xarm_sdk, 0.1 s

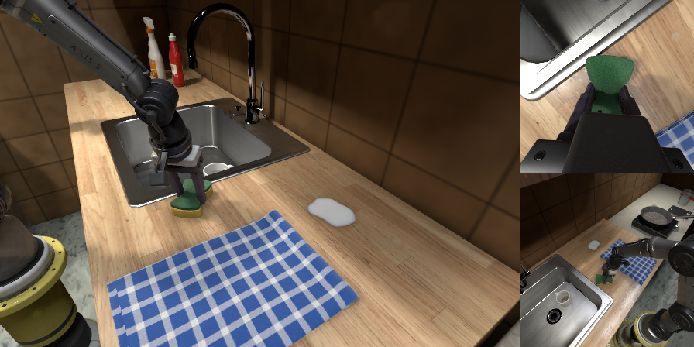R 345 -35 933, 17 19 -97, 76 -65 0, 35. Camera 215 -529 1320, 43 71 -56, 85 -52 0
arm.set_servo_cartesian([344.6, -35.1, 933.0, 179.7, -14.9, 49.3])
arm.set_gripper_position(377)

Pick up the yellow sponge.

arm.set_servo_cartesian([344.7, -35.2, 933.2, 179.8, -14.9, 49.3])
arm.set_gripper_position(334)
